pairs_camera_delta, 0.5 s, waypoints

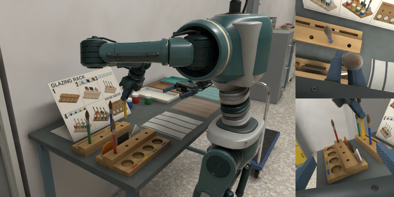R 127 -25 1270, -77 31 -55, -63 -27 73, 110. L -105 -6 1179, -40 71 58, 59 -29 76, 12. Base. Camera 614, -1 -94 -35

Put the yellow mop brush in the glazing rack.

R: position x=+0 y=+0 z=+0 | L: position x=-18 y=+42 z=-102 rotation rx=-0.5 ry=+0.1 rz=-0.3 grip=-11 | base forward=+0 left=+0 turn_left=+0.0
